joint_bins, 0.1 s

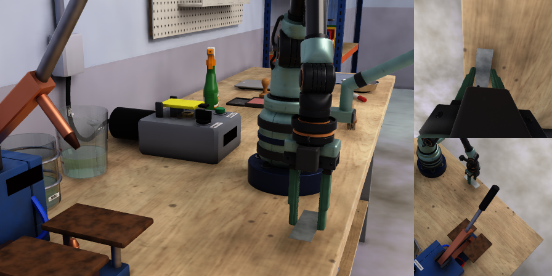R joints -20 14 140 26 21, 260 96 43, 0 0 -100, -1 -100 0, 35. Camera 992 228 401, -88 -37 -29, -39 92 0

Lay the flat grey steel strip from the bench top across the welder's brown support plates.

131 127 128 129 127 4
